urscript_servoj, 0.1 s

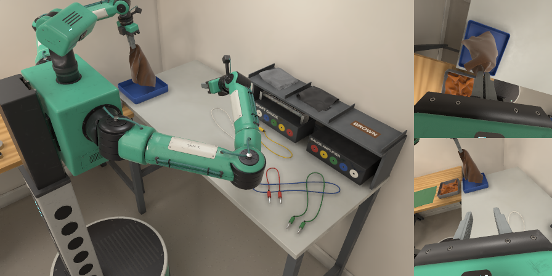R joints 81 56 -74 111 126 -46 -42, 562 -99 1132, 10 89 -45, 99 -11 -1, 43. L joints 102 75 -85 110 94 -100 42, 516 438 1115, 11 2 -99, 12 -99 0, 2. Torso joints 640. Base. Camera -242 -1069 1891, 49 60 -64, 77 -63 0
servoj([1.4108, 0.9748, -1.2980, 1.9378, 2.1965, -0.7995, -0.7307]) # right
rq_move(155) # right
servoj([1.7771, 1.3083, -1.4764, 1.9246, 1.6436, -1.7428, 0.7397]) # left
rq_move(250) # left
set_torso([0.640])
set_base([0.000, 0.000, 0.0000])

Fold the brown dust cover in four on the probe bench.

servoj([1.3638, 1.0004, -1.2847, 1.9803, 2.2014, -0.7132, -0.7373]) # right
servoj([1.8472, 1.2549, -1.4691, 1.9183, 1.6551, -1.7835, 0.8516]) # left
rq_move(255) # left
set_torso([0.642])
set_base([0.000, 0.000, -0.0001])
